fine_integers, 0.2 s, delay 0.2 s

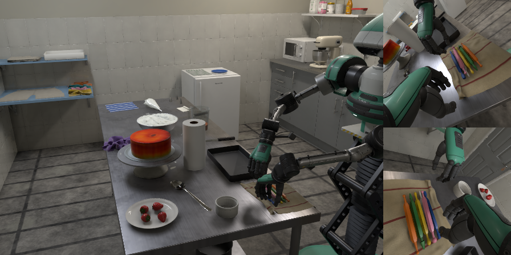R 535 -53 914, 0 0 -100, 78 62 0, 24, tips 15 27 124, 21 67 125, 4 66 125, -12 67 122, -28 69 109. L 589 110 906, 0 1 -100, 0 100 1, 36, tips 15 -21 124, 21 -72 125, 4 -73 125, -13 -73 122, -28 -75 109. Base. Camera 1228 1047 1594, -31 -89 -34, -94 33 -1
53450,-5300,91380,13604,28277,-5,2426,1524,2728,12421,2111,6662,12525,408,6647,12538,-1250,6714,12177,-2778,6876,10931,58885,10980,90592,-59,31408,94,3606,1503,-2146,12427,2113,-7233,12546,409,-7270,12510,-1252,-7287,12156,-2791,-7508,10943,0,0,0

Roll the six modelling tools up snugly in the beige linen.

50863,-3391,91021,17314,26167,19,2457,1535,2667,12419,2106,6702,12524,410,6655,12535,-1252,6772,12181,-2770,6860,10929,58891,10978,90593,-59,31405,95,3569,1517,-2163,12445,2110,-7186,12541,412,-7264,12514,-1254,-7277,12157,-2784,-7492,10943,10,-1,0
